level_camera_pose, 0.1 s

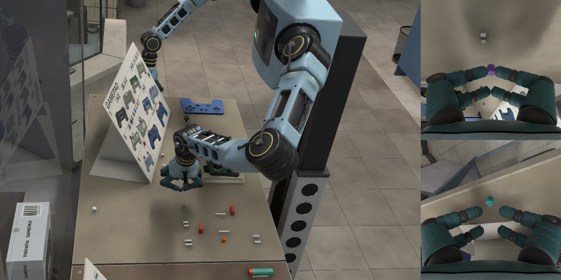R -126 1053 1687, -5 97 -24, 98 0 -20, 22, tips 19 -19 109, 19 19 109, -19 19 109, -19 -19 109. L 35 1024 1174, -4 97 24, -99 -1 -13, 7, tips 19 12 109, 19 -12 109, -19 -8 107, -19 8 107. Base. Camera 1069, 7 58 81, 99 -12 0
R469763672495597476598500480022t500500500i500500500m500500500r500500500 L509756543496597524401499487007t500500500i500500500m500500500r500500500 B500500500

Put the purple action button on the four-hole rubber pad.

R468763672495597476598500479022r500501501 L518756553496597524401499488000t500497499i500504498
